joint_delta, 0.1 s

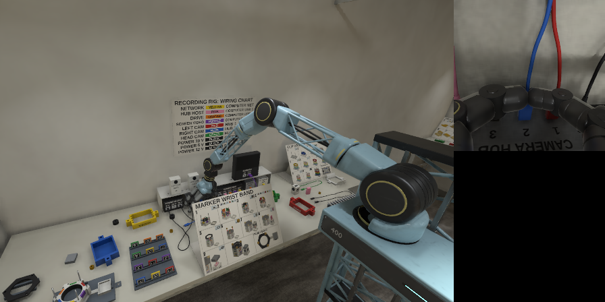R joints 85 73 15 72 -11 28 -77, 296 -797 823, 18 -10 -98, 98 9 17, 0, tips 0 -13 159, 30 95 176, 0 7 161, -30 94 176. Torso joints 692. Base. Camera 704 221 1636, -44 -81 -39, -89 46 5

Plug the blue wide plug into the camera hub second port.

R500502501491499503498500t500514491i500500500m500480486r500501500 B500500500
